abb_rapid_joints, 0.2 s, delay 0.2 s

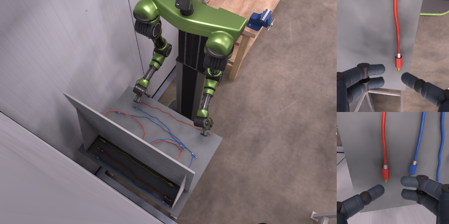R joints -2 -27 108 -16 -109 -4, 257 -273 904, 22 -21 -95, 96 19 19, 25, tips 0 -22 129, 12 20 130, -12 20 130. L joints 15 -28 107 -22 -109 -15, 210 325 898, 10 23 -97, -99 6 -8, 25, tips 0 22 130, 12 -20 131, -12 -20 131. Torso joints 828. Base. Camera 900 476 2692, -34 -25 -91, -54 84 -3
T_ROB_R: MoveAbsJ [-2.1,-27.1,108.5,-16.1,-109.0,-4.0], vmax, fine, tool0;
T_ROB_R: g_MoveTo 24.6;
T_ROB_R: Set_thumb [0.0,-21.7,129.4];
T_ROB_R: Set_index [11.5,20.2,130.4];
T_ROB_R: Set_middle [-11.5,19.8,130.5];
T_ROB_L: MoveAbsJ [15.1,-28.1,107.3,-22.2,-109.3,-15.1], vmax, fine, tool0;
T_ROB_L: g_MoveTo 24.8;
T_ROB_L: Set_thumb [0.0,21.7,129.9];
T_ROB_L: Set_index [11.5,-20.4,130.6];
T_ROB_L: Set_middle [-11.5,-20.1,130.8];
Set_torso [828.0];
Set_base [0.0,0.0,0.0];

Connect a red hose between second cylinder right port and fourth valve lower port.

T_ROB_R: MoveAbsJ [-1.1,-22.4,99.6,-14.1,-111.0,1.6], vmax, fine, tool0;
T_ROB_R: g_MoveTo 24.7;
T_ROB_R: Set_thumb [0.0,-21.8,129.4];
T_ROB_R: Set_index [11.5,20.2,130.3];
T_ROB_R: Set_middle [-11.5,20.4,130.5];
T_ROB_L: MoveAbsJ [15.6,-26.6,102.2,-18.6,-108.3,-5.9], vmax, fine, tool0;
T_ROB_L: g_MoveTo 25.0;
T_ROB_L: Set_thumb [0.0,21.8,130.0];
T_ROB_L: Set_index [11.5,-20.2,130.8];
T_ROB_L: Set_middle [-11.5,-20.4,131.0];
